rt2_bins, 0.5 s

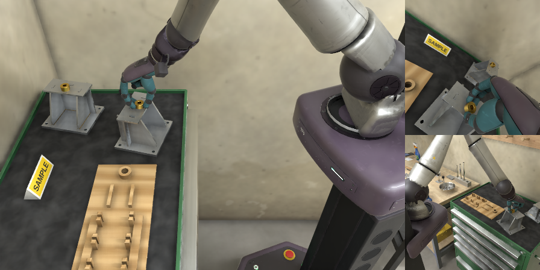R 424 -353 118, 2 -1 -100, 87 -49 2, 17, tips 15 31 124, 24 62 125, 6 64 124, -10 43 56, -21 42 51. Base. Camera 540 406 720, -26 -68 -69, -94 35 0

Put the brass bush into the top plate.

0 128 128 127 128 128 128 217 128 122 130 129 130 129 128 131 129 128 128 128 128 128 128 128 128 128
